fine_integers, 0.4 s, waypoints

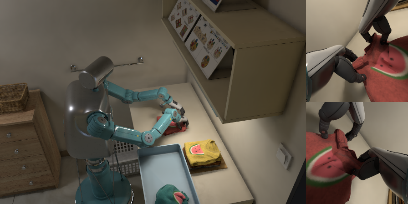R 637 2 18, 1 1 -100, 94 34 1, 3, tips 16 40 122, 21 58 124, 4 60 124. L 631 119 39, 1 0 -100, -96 28 -1, 49, tips 15 -15 124, 21 -79 125, 4 -79 125. Base. Camera 177 -1434 1378, 14 79 -60, 98 -20 -3
63683,192,1821,17948,25718,162,335,1605,4044,12202,2118,5766,12406,404,5992,12366,63107,11897,3901,-18772,25054,-89,4869,1504,-1496,12437,2124,-7854,12524,411,-7874,12543,0,0,0

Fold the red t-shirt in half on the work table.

63765,195,1592,17953,25724,146,0,1698,5019,11826,2070,5028,12128,410,5821,12306,63128,11849,3254,-18739,25080,-123,4813,1500,-1544,12436,2125,-7880,12522,410,-7844,12543,-19,0,1
